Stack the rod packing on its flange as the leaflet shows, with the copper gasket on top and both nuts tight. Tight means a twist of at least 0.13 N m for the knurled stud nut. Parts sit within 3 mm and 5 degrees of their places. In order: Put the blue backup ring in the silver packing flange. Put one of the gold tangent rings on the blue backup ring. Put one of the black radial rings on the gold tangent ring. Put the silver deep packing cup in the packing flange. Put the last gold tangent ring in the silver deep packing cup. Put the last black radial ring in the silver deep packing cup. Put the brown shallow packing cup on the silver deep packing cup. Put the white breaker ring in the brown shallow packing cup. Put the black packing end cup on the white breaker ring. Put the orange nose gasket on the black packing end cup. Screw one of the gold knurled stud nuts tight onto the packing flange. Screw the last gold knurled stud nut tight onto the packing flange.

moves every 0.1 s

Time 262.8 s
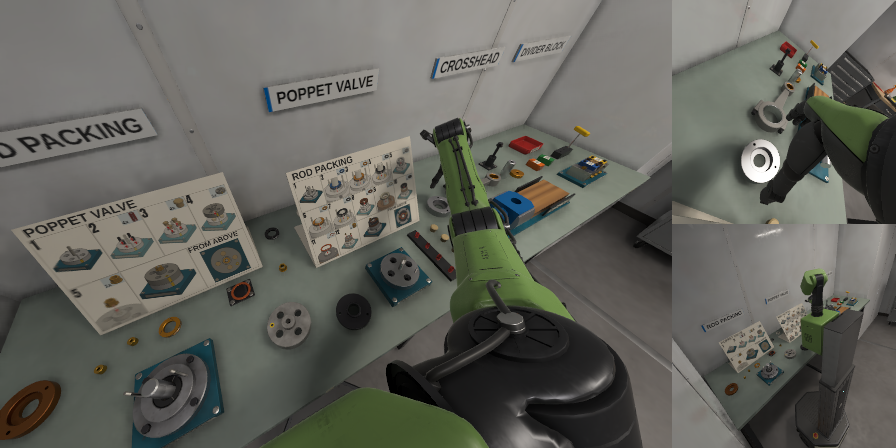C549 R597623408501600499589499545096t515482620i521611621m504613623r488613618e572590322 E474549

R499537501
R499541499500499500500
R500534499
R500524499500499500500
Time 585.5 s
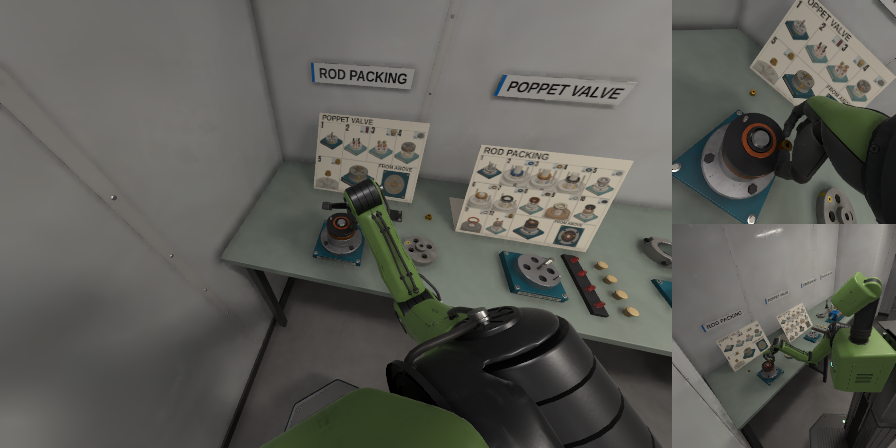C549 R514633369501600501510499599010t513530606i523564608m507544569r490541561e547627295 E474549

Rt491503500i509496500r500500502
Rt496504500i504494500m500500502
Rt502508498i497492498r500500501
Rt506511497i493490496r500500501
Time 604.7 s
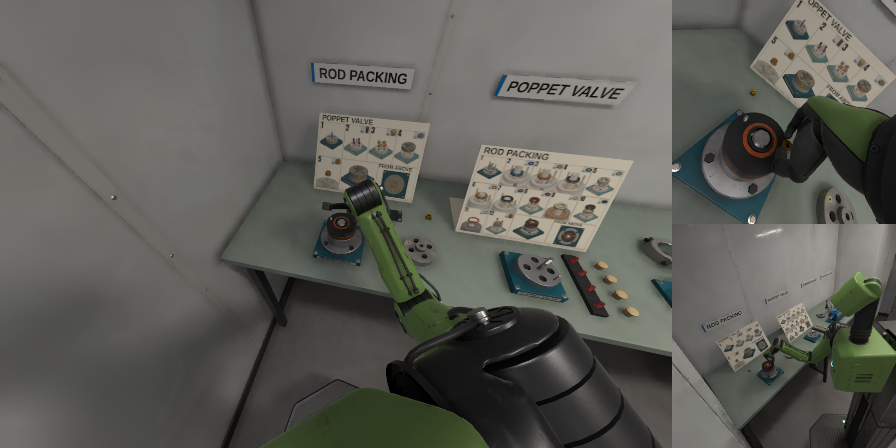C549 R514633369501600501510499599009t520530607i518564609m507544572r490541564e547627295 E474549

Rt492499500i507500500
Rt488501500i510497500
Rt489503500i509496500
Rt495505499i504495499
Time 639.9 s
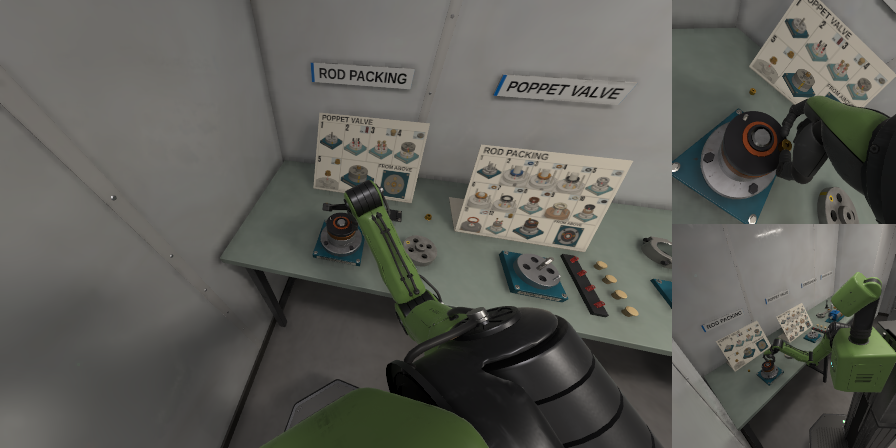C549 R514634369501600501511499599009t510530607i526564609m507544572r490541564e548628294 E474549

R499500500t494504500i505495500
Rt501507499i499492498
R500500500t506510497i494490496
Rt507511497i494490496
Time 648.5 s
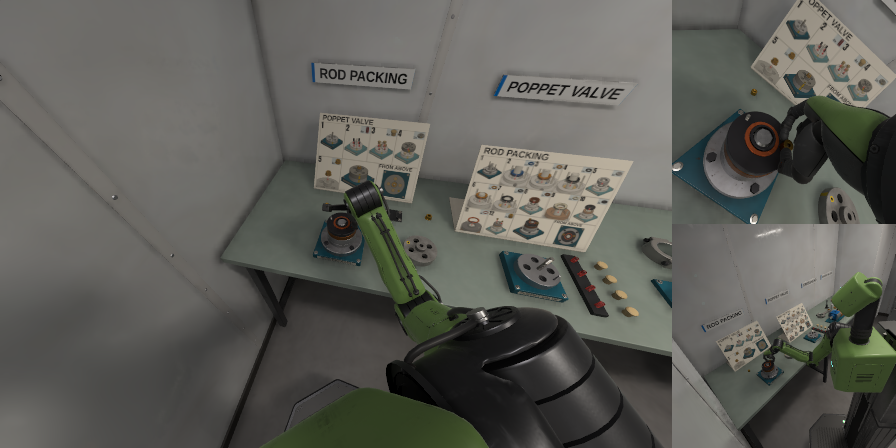C549 R513634369501600501510499599002t514533608i523557608m507544570r490542561e548628295 E474549

Rt506509495i497494496r500500501
Rt505509495
Rt499497500i498503501
R505499498t498494501i498507501
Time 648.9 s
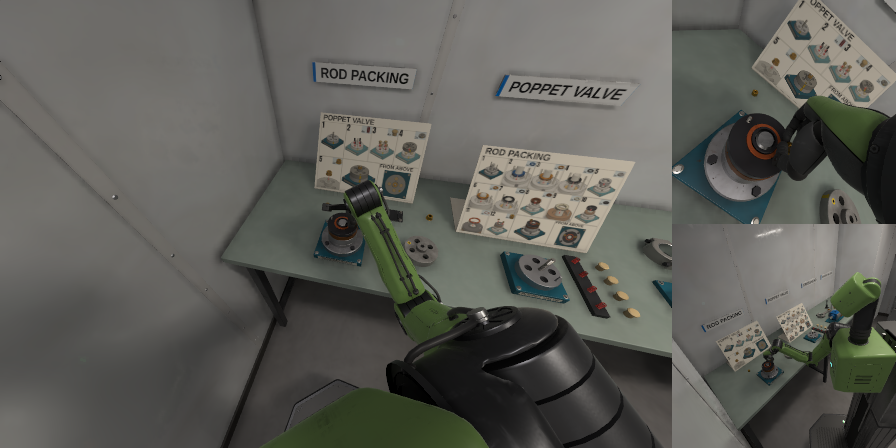C549 R514634369501600501510499599000t521537605i519556607m507544570r490542562e548628294 E474549

R505499498500501500500t498492501i498509501
Rt497496500i500506500
R499501500t493499500i505502500
Rt489501500i509498500
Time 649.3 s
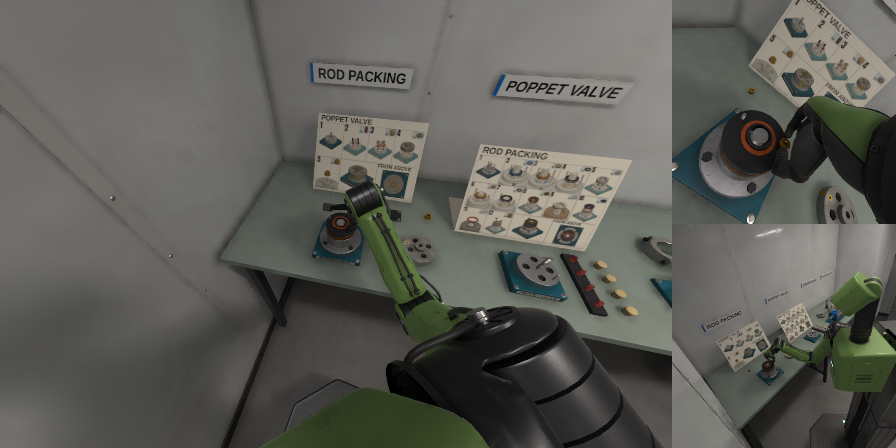C549 R514634369501600501511499599010t517530606i519565608m507544570r490542562e547628294 E474549

R498500500t488502500i510496500
R499500500500499500500t493503501i507495500
Rt500506500i501493499
R500500500500500500500t505510498i495490497
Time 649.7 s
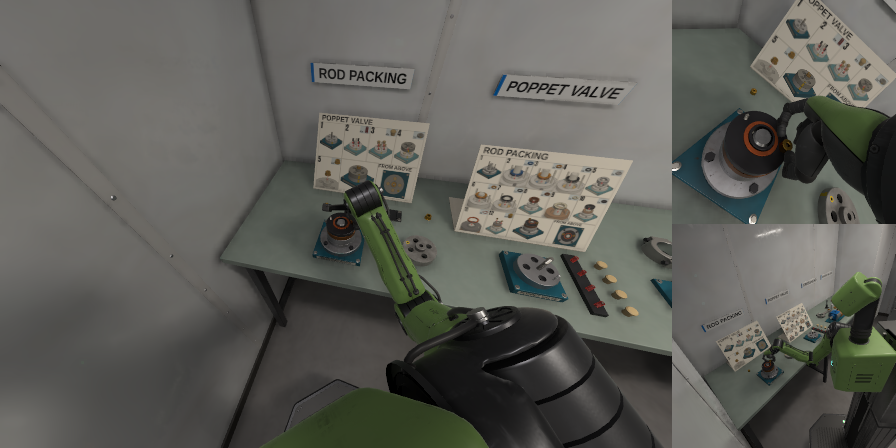C549 R513634369501600501510499599004t506533607i529559608m507544570r490542562e547628294 E474549

Rt507511497i493490496
Rt508508497i496494497
hold
Rt508507496i497494496
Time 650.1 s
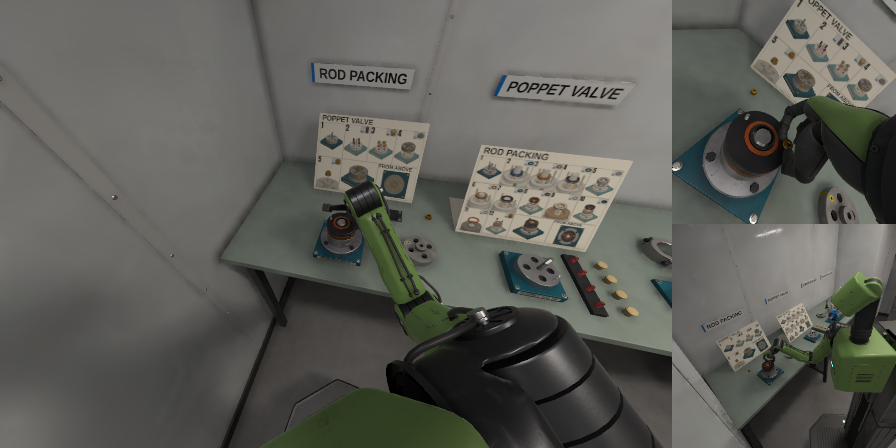C549 R514634369501600501511499599001t509534607i526556608m507544570r490542562e548628295 E474549

Rt508508496i496495496
Rt508508496i495495496
Rt508508495
Ri497494496
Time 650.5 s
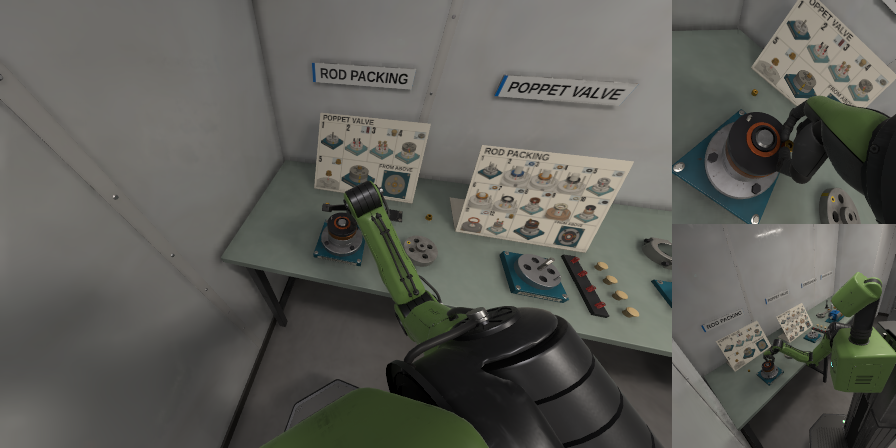C549 R513634369500600501510499599002t515533607i522557608m507544570r490542562e548628294 E474549

Rt505508495
R505499500i499495497
Rt498494502i498506501
Rt498491502i498510501
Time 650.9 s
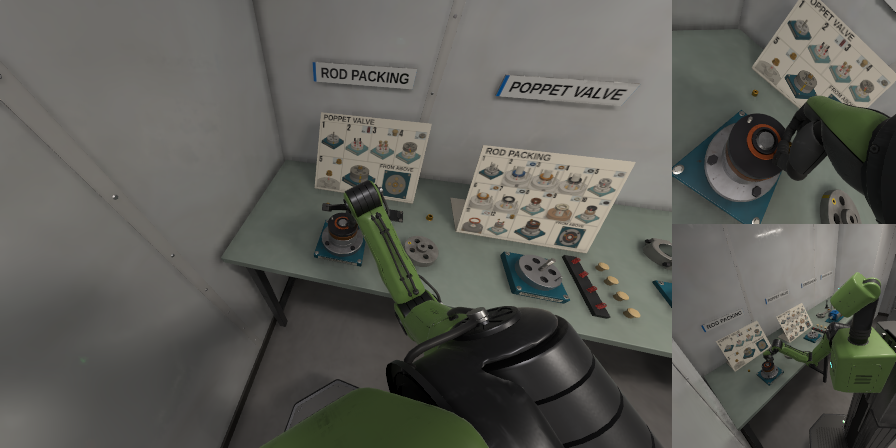C549 R514634369501600501510499599000t522538604i519555607m507544570r490542562e549628294 E474549

Rt497491502
Rt493496501i503505500
R498501500t490500501i508500500
Rt488502500i511497500
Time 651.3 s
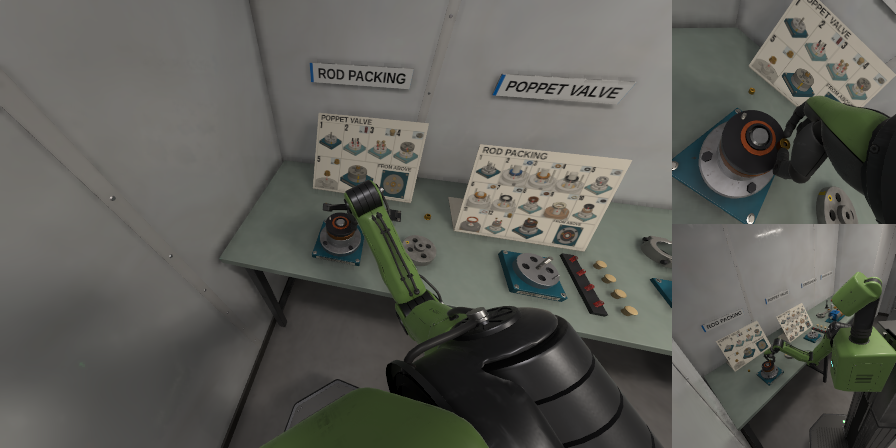C549 R514634369501600501511499599010t515530606i522565608m507544570r490542562e547628294 E474549

R498500500t490503500i508495500
Rt497505499i503494499
Rt503508499i496491498
Rt507511497i494490496
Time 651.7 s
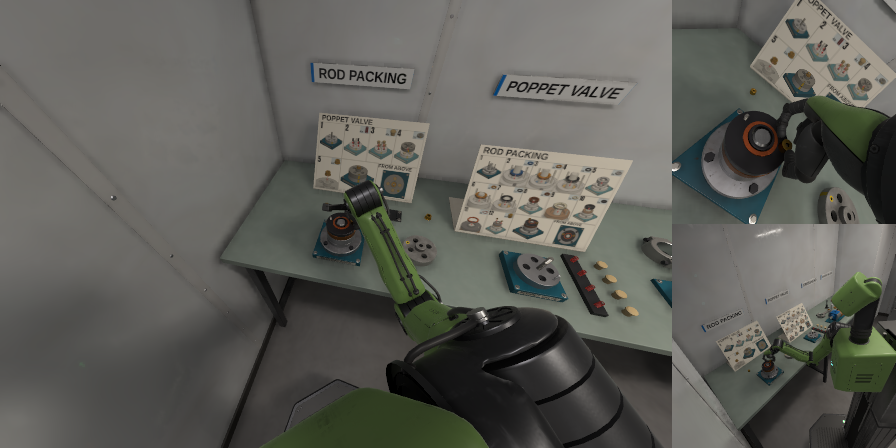C549 R513634369501600501511499599002t507533607i528557607m507544570r490542562e547628295 E474549

R500500500t508509498
Rt508508497
Rt508507496i496494496
Rt508508496
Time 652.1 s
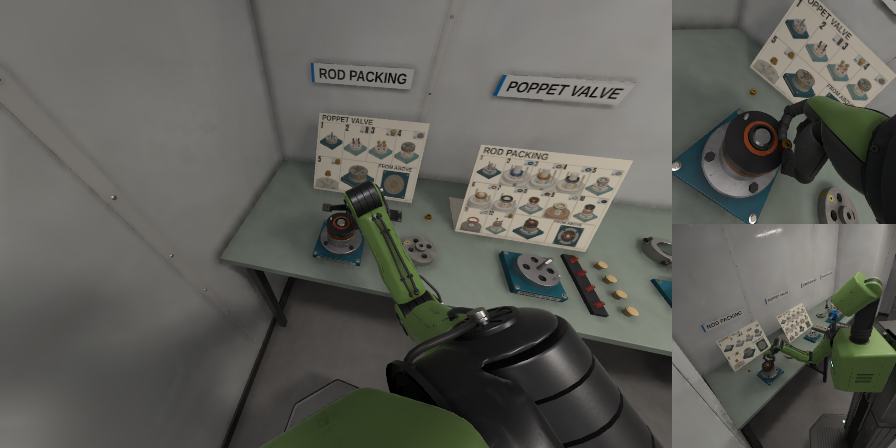C549 R514634369501600501511499599001t510534607i526556608m507544570r490542562e547628295 E474549

Rt508508496i495494496
Rt509508495
Rt507509495i496494496
Rt506509495
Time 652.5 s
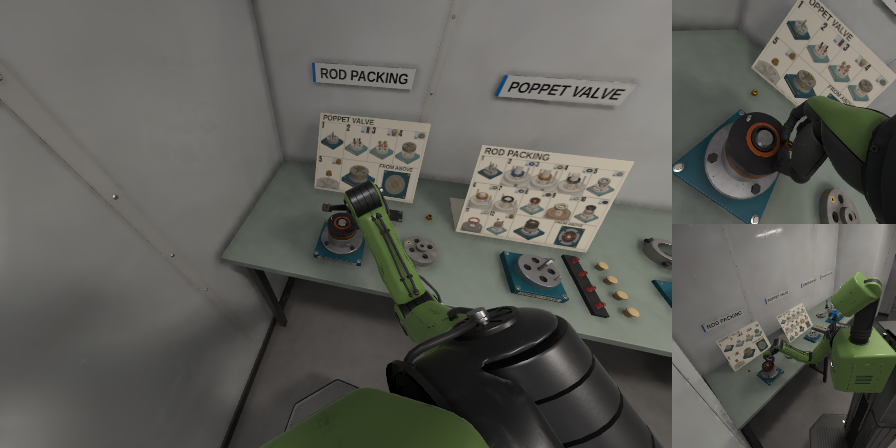C549 R514634369501600501510499599002t516533607i522557608m507544570r490542562e548628294 E474549

hold
Rt499496501i498504501
R505499498t498492502i498508501
Rt498492501i498509501
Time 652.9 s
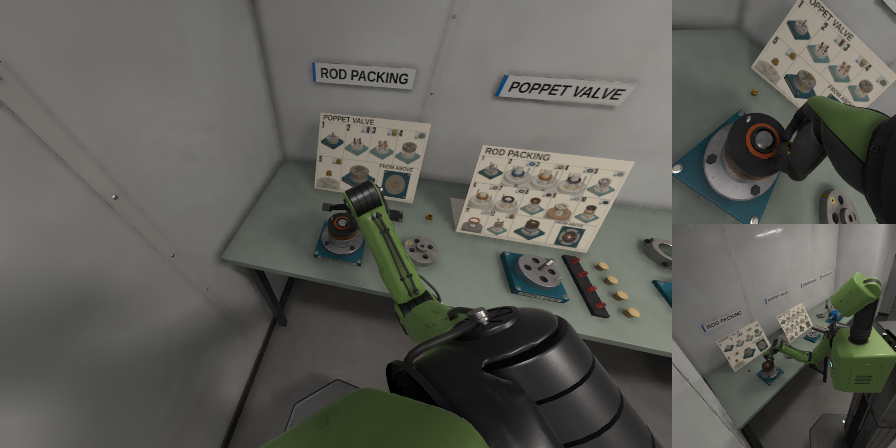C549 R514634369501600501510499599000t521536605i519558608m507544570r490542562e548628294 E474549

Rt496496500i501505500
R498501501t492499500i506501500
Rt488501500i510497500
Rt488502500i510496500
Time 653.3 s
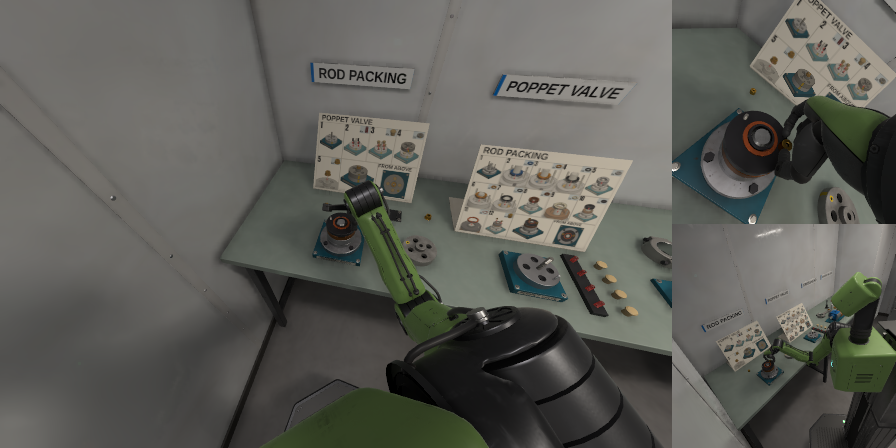C549 R514634369501600501511499599009t512530606i524564608m507544570r490542562e548628294 E474549

Rt494504500i505495500
Rt501507499i499493498
Rt506510498i494490497
Rt507511497i494490496
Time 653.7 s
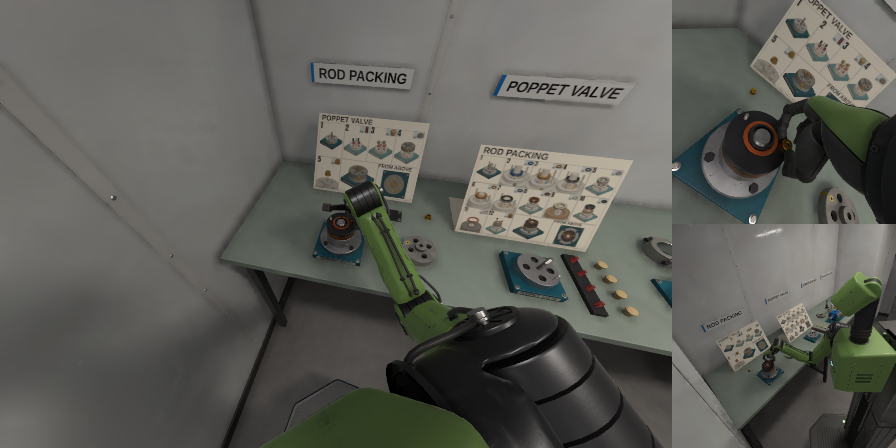C549 R513634369501600501511499599002t507533606i527557607m507544570r490542562e547628294 E474549

Rt508508498i497494498
Ri497494497
R500501501t509508496i496494496
Rt509508495
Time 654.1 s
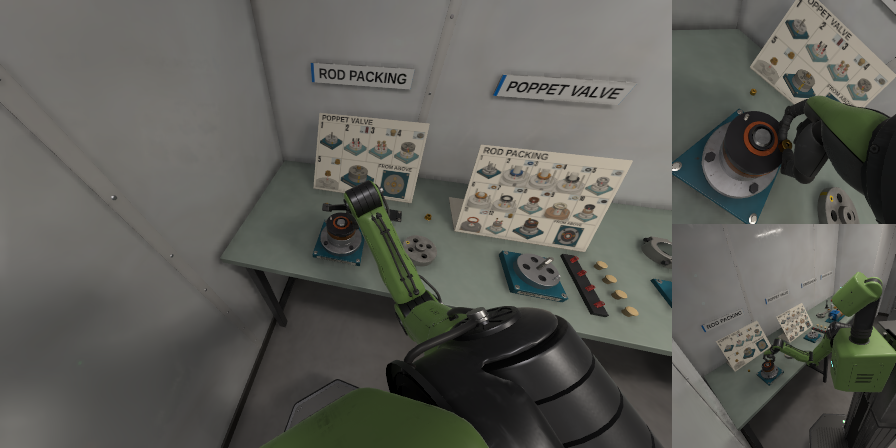C549 R513634369500600501511499599001t509534608i526556608m507544570r490542562e547628295 E474549

Rt509508495i496494496
Rt507509495i496494496
Rt506509495
hold
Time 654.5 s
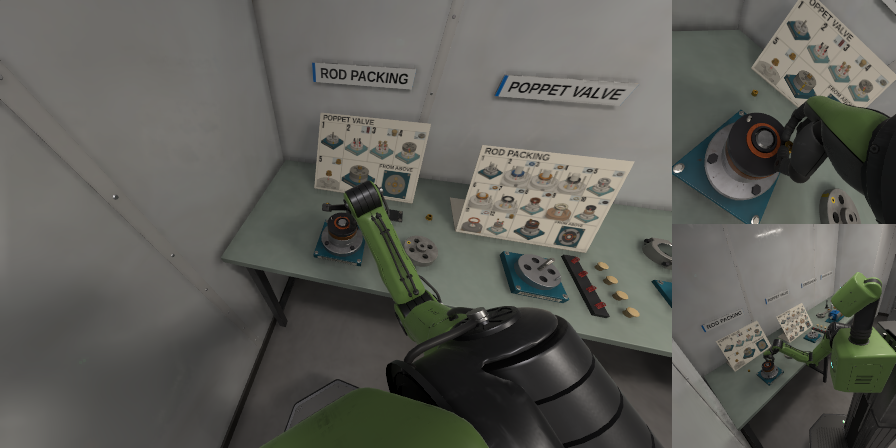C549 R513634369500600501510499599002t518534607i520557608m507544570r490542562e548628294 E474549

hold
R505499498t498494501i498506501
Rt498492501i498509501
Rt497492502i499508501
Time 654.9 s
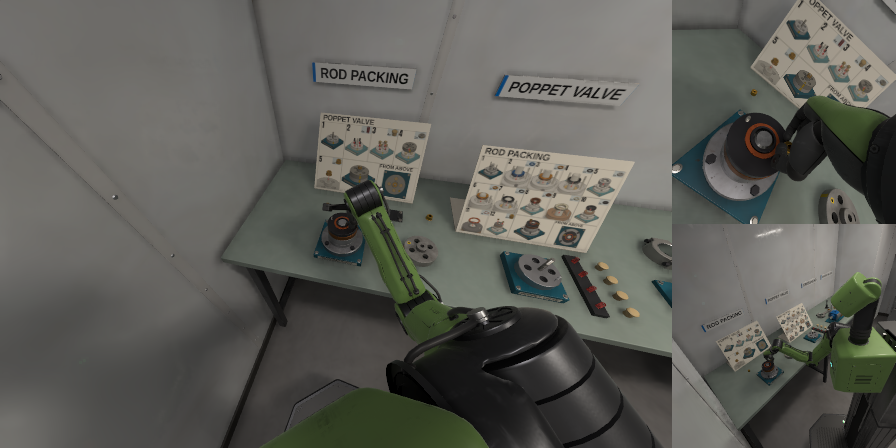C549 R514634369501600501511499599004t522533606i518561608m507544570r490542562e548628294 E474549

Rt493497500i504504500
R498501501t489500500i508499500
Rt488502500i511496500
R498500500t491503500i507495500
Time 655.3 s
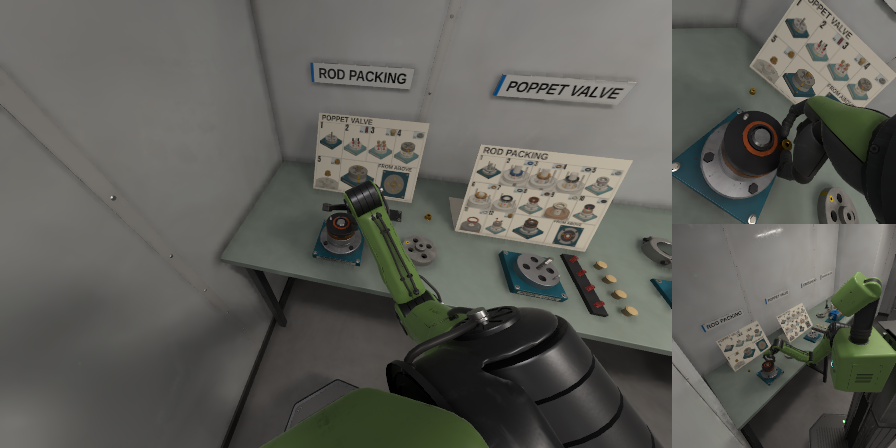C549 R514634369501600501511499599008t510530606i526563608m507544570r490542562e548628294 E474549

Rt498506500i502494499
Rt504509498i496491497
Rt507511497i494490496
R500500501t508509497
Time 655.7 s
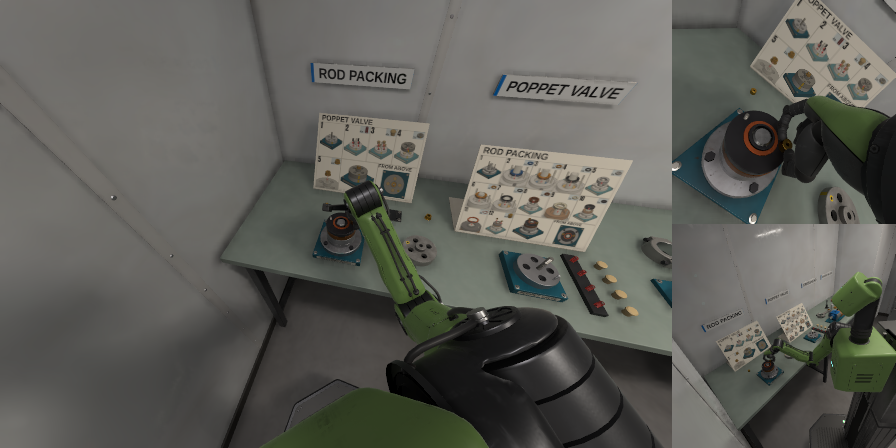C549 R513634369501600501511499599000t508534607i527555607m507544570r490542562e547628295 E474549

hold
Rt508508496i496495496
R500501501t508508496
Rt509508495i496495496
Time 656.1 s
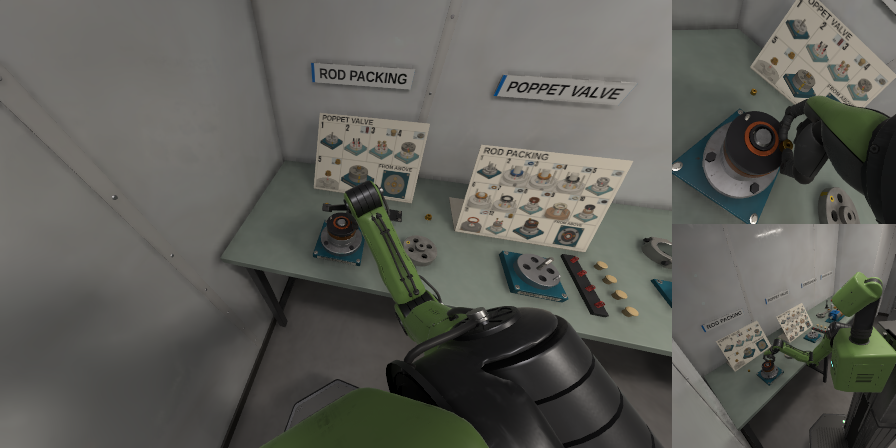C549 R514634369501600501511499599002t510534608i525556608m507544570r490542562e548628295 E474549

Rt509508495i496494496
Ri496494496
Rt505509495
R504500500i499495497
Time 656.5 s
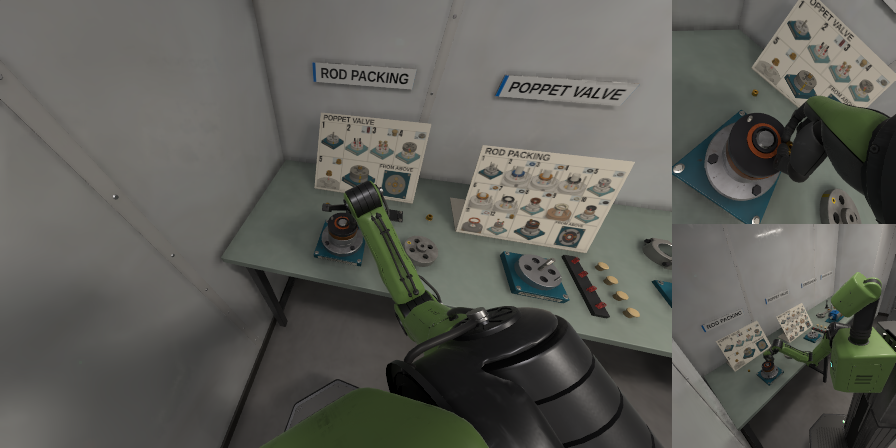C549 R514634369501600501510499599000t520537605i520556607m507544570r490542562e548628294 E474549

Rt499495501i498505501
R505499498t498492502i498509501
Rt498491502i498509501
Rt495496501i502505501
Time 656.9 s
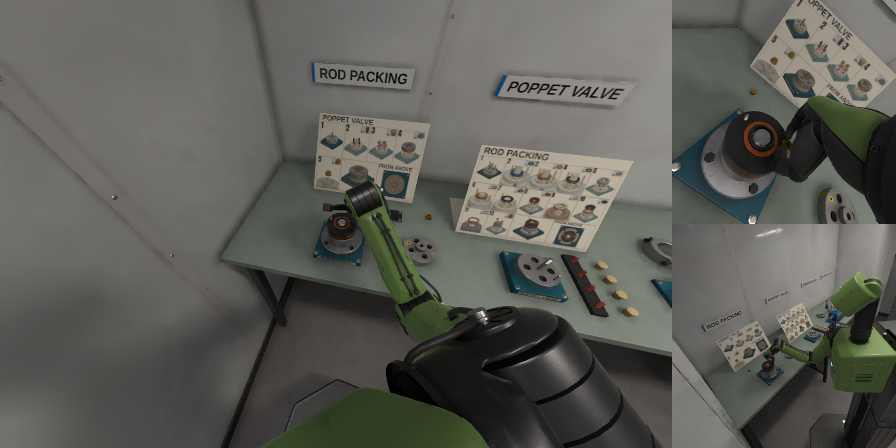C549 R514634369501600501511499599008t520531606i518563608m507544570r490542562e548628295 E474549

Rt491499500i507501500
Rt488502500i510497500
R498500500t489503500i509496500
Rt495504500i504494500
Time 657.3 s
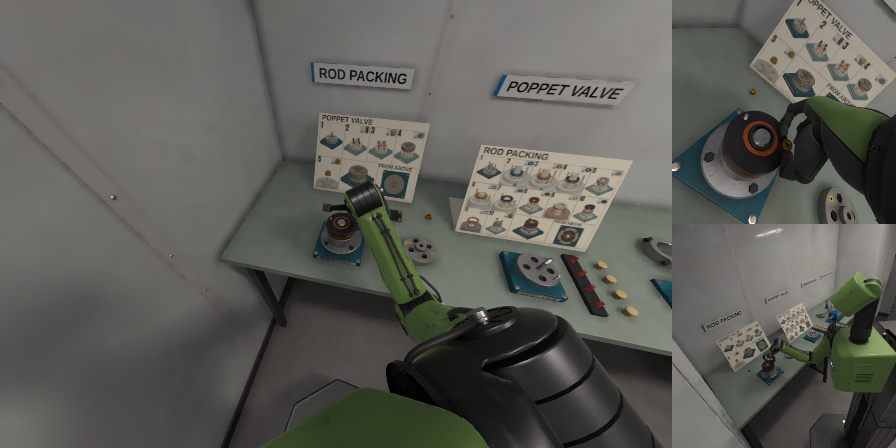C549 R514634369501600501511499599007t508531607i528562608m507544570r490542562e548628294 E474549

Rt502508499i498492498
Rt507511497i494490496
Rt509509497i495492496
R500500501
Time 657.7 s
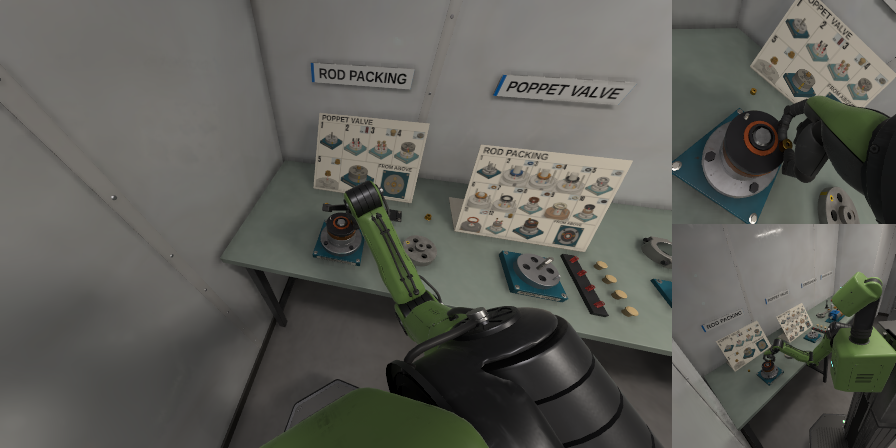C549 R514634369501600501511499599000t508535607i526556608m507544570r490542562e547628295 E474549

Ri496494497
Rt508508496
Rt509508496i496494496
Rt508508495i496494496
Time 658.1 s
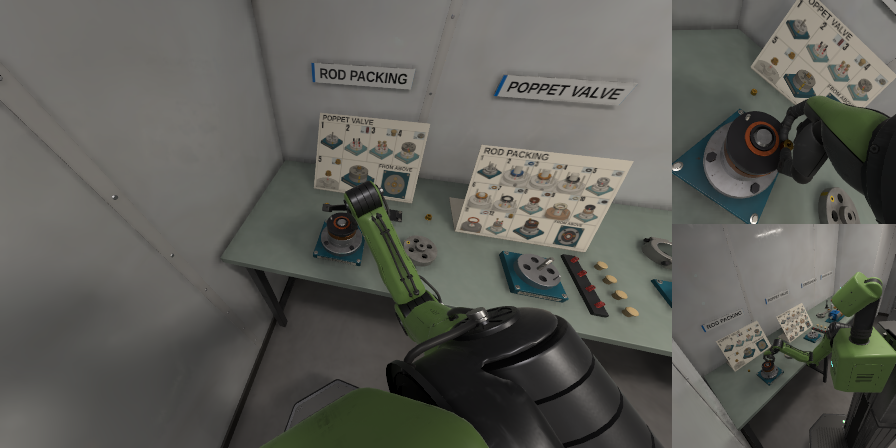C549 R514634369501600501511499599002t513533608i524557608m507544570r490542562e548628294 E474549

Rt507509495i496494496
Rt505509495
Rt504509495
Rt499496501i498504501
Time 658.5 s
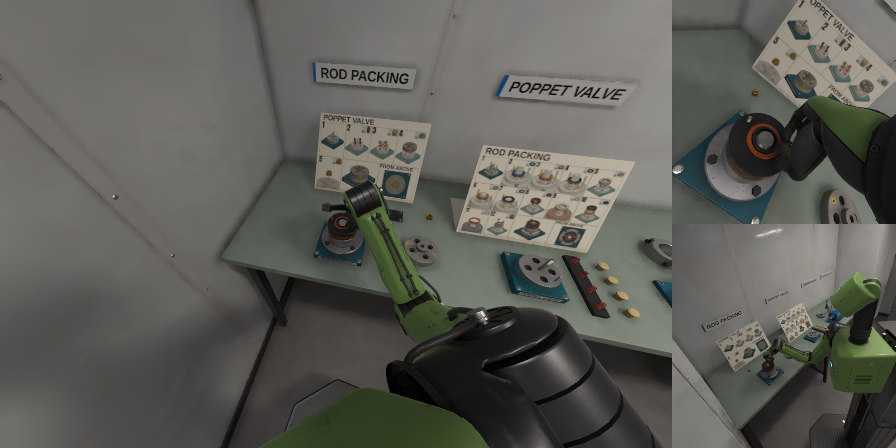C549 R514634369501600501510499599000t521538605i520555607m507544570r490542562e548628294 E474549

R505499499i498507501
Rt499492501i498509501
Rt497496500i500506500
R498501500t493499499i505502500
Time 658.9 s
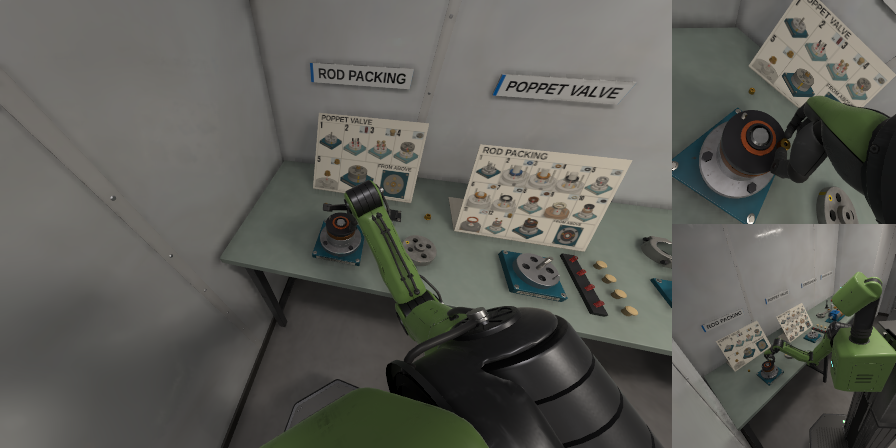C549 R514634370501600501511499599010t519529607i518565608m507544570r490542562e547628295 E474549

Rt489501500i509498500
Rt488502500i510496500
Rt492503500i506495500
Rt499507499i500493498
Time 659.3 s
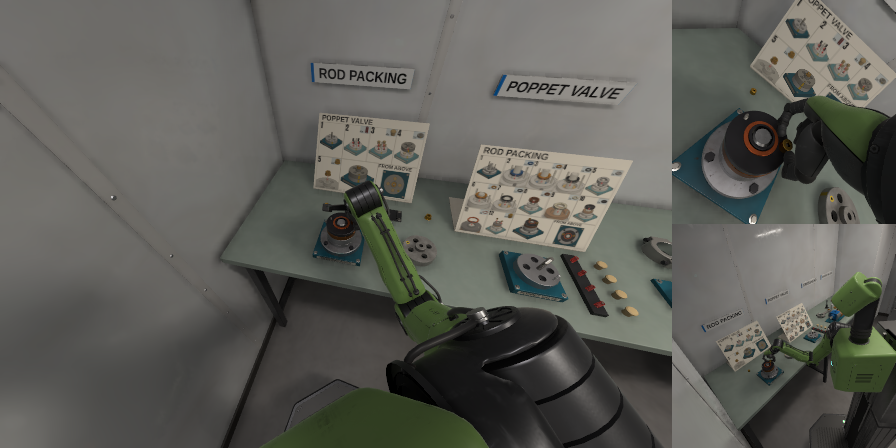C549 R513634369501600501511499599005t506532607i529560608m507544570r490542562e547628294 E474549

Rt505510498i495490497
R500500500t507511497i494490496
Rt508508498i496494498
Rt508508497i496494497
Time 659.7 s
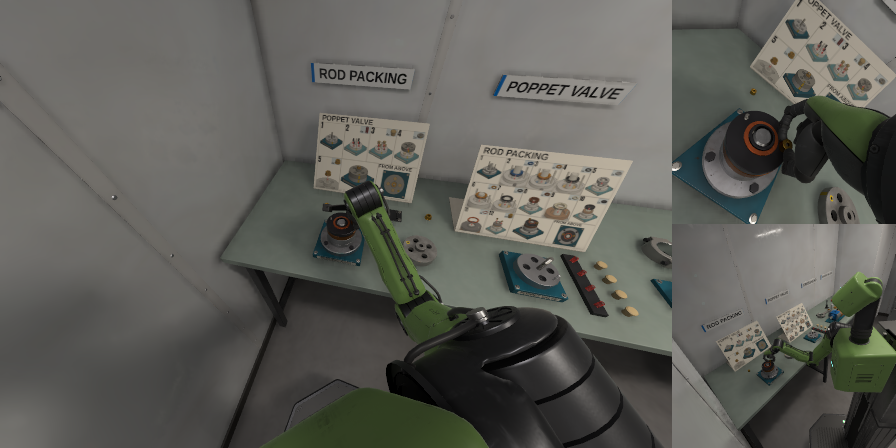C549 R514634369501600501511499599001t508534608i526556608m507544570r490542562e548628295 E474549

Rt508507496i496494496
Rt509508495
Rt508508495i496494496
Rt508509495
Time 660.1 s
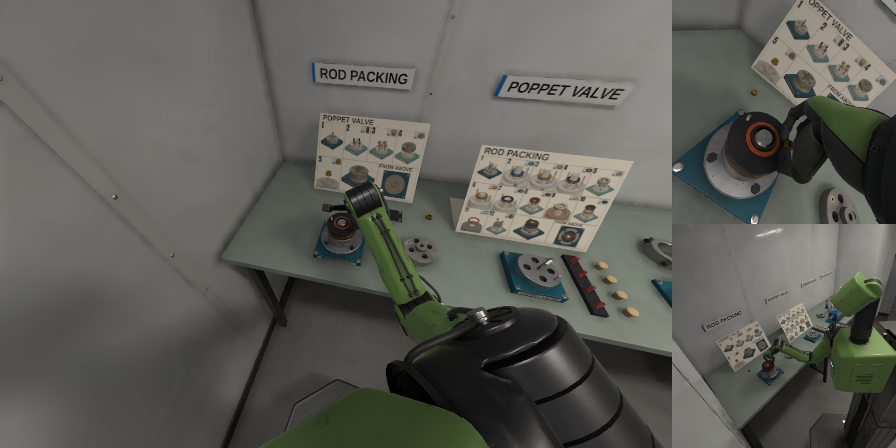C549 R513634369500600501510499599002t515533607i522557608m507544570r490542562e548628294 E474549

Rt506509495i497494496
Rt505509495
R505500500
Rt499495501i498506501
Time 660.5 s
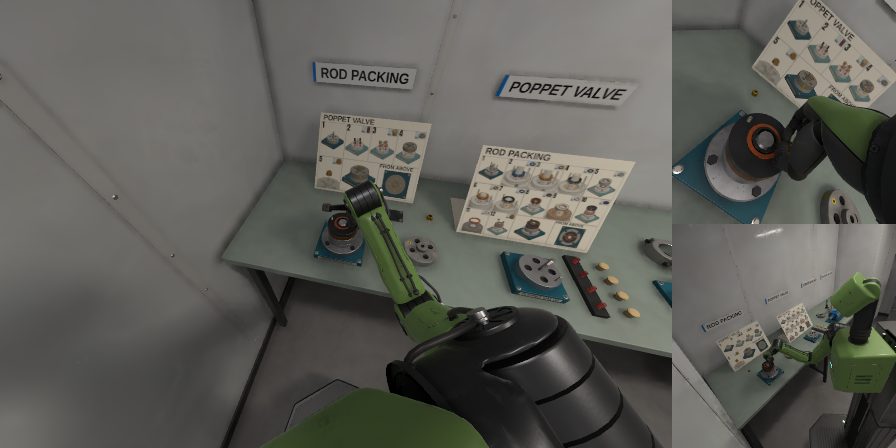C549 R514634369501600501510499599000t521538605i519555607m507544570r490542562e548628294 E474549

Rt498492501i498509501
Rt497492501i498509501
Rt494497500i503504500
R498501500t490500500i508500500
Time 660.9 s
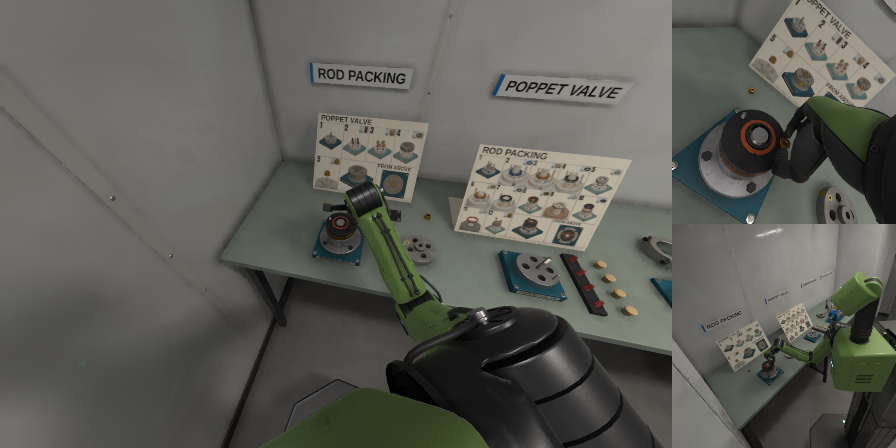C549 R514634370501600501511499599010t518530606i518564608m507544570r490542562e547628295 E474549

Rt488502501i511497500
R498500500t490503500i508495500
Rt497505500i503494499
Rt503508498i496491497
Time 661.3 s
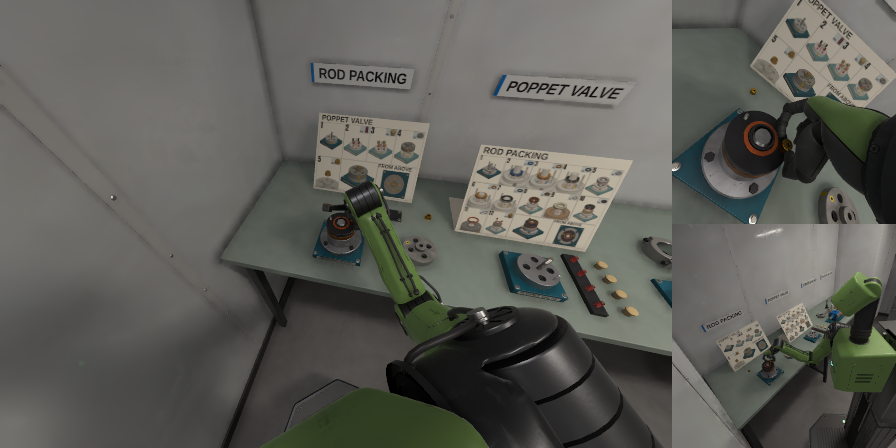C549 R513634369501600501511499599004t506532607i529560608m507544570r490542562e547628294 E474549

Rt507511497i494490496
Rt508509497
R500500501
Ri496494497
Rt507508497
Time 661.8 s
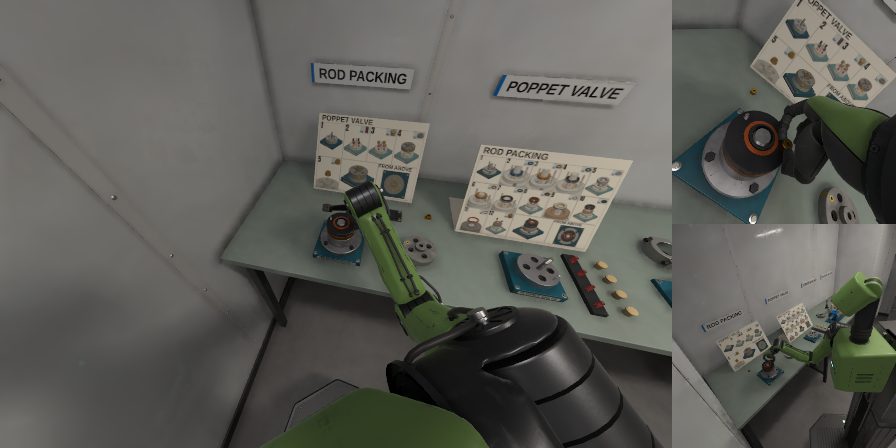C549 R514634369500600501511499599001t509534607i526556608m507544570r490542562e548628294 E474549

Rt508508496
Ri496494496
Rt507508495
Ri497494496
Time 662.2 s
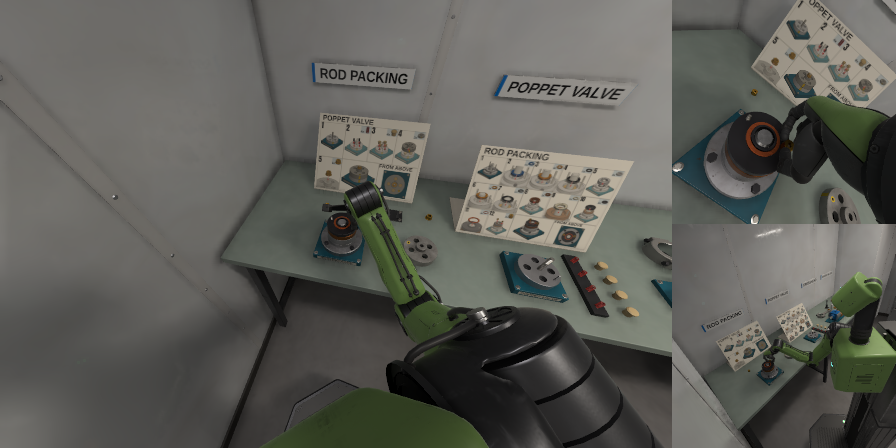C549 R514634369500600501510499599002t514533608i522557608m507544570r490542562e548628294 E474549

hold
Rt501509495i499494496
Rt499504497i500499498
Rt498499499i502505500
Rt498497499i502507500
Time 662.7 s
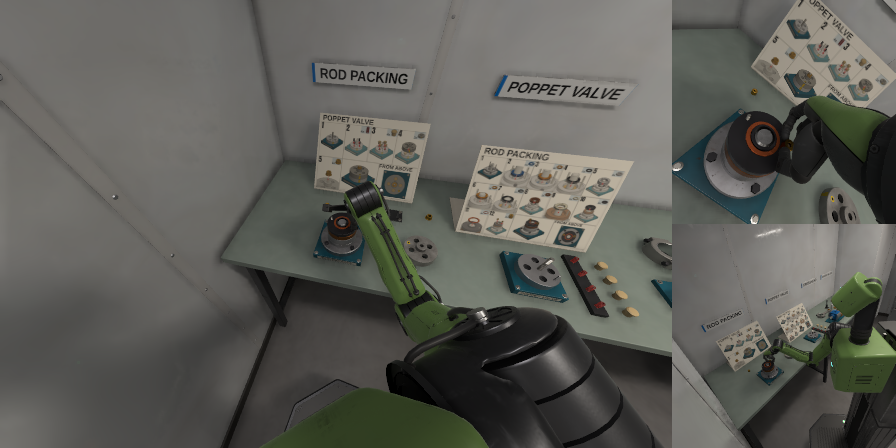C549 R514634369501600501511499599005t515532607i523560608m507544570r490542562e548628294 E474549

Ri500506501
Rt501498499i497504500
Rt504499500i496502500
Rt505499500i496501500
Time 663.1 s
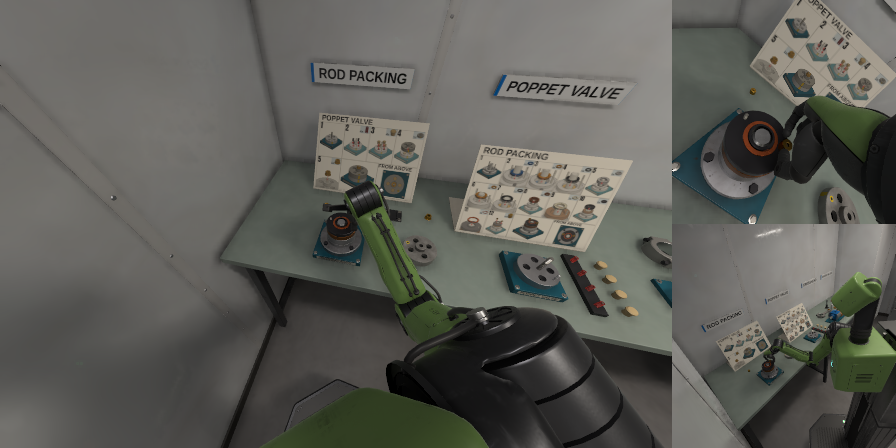C549 R514634369501600501511499599010t516529606i520565608m507544570r490542562e548628294 E474549

Rt499500500i500500501
R500500500t500499500i498501500m500500503r500499503
Rm499500504r500498504
Rt502503500i499496499
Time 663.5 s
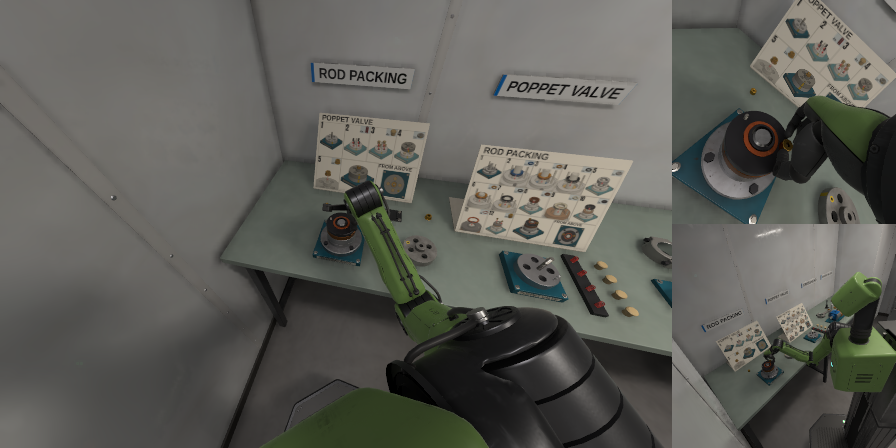C549 R514634369501600501511499599011t517528607i518566608m506544574r490541565e548628294 E474549

Rt501505500i500495500
Ri500495500
Rt500498500i500495500
Ri500495500
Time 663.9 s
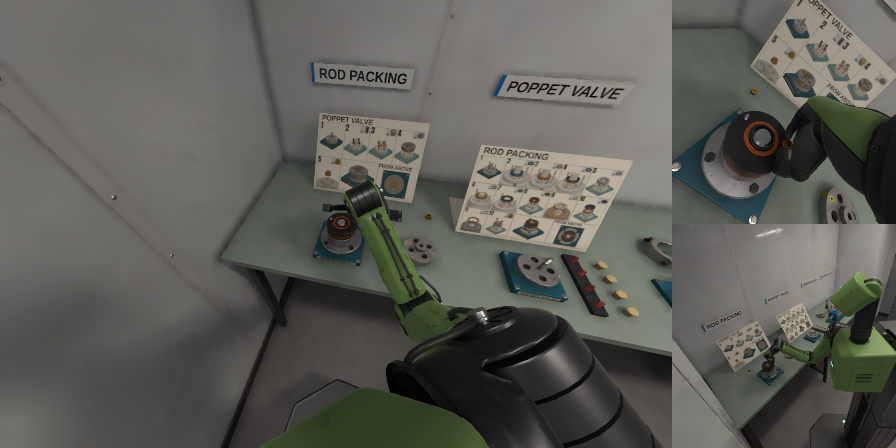C549 R514634369501600501511499599007t517530607i518560609m506544574r490540566e548628294 E474549

Rt500500499i500499499
Rt501503498i501497497m500500498r500500498
Rm500500497r500500497
Rt500503499i500496499r500500497
